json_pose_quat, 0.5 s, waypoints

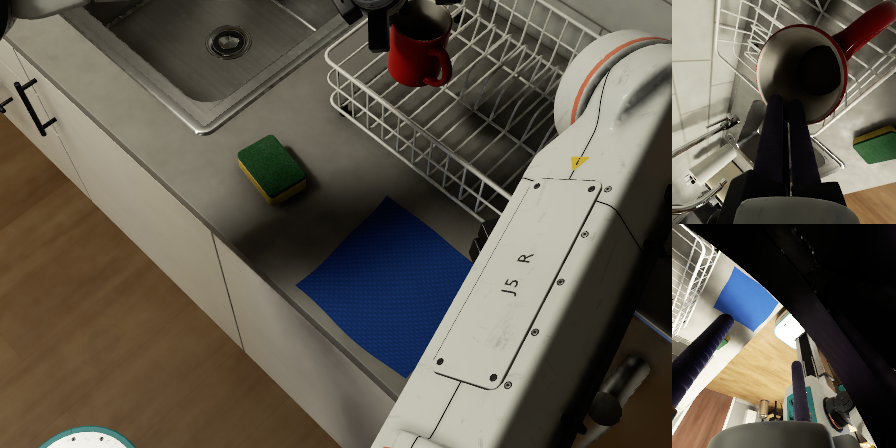R 600 -384 1258, 0 0 -100, 0 -100 0, 116. L 857 9 1122, 51 11 -85, -62 -64 -45, 11. Camera 257 -452 1875, 36 34 -87, 70 -72 1
{"right": {"position": [0.600, -0.384, 1.258], "rotation": [0.001, -1.000, 0.001, 0.001], "gripper": 0.116}, "left": {"position": [0.857, 0.009, 1.122], "rotation": [0.160, -0.878, 0.396, -0.219], "gripper": 0.011}}

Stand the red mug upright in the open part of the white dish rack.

{"right": {"position": [0.599, -0.384, 1.259]}, "left": {"position": [0.857, 0.009, 1.035], "rotation": [0.162, -0.878, 0.392, -0.221], "gripper": 0.000}}
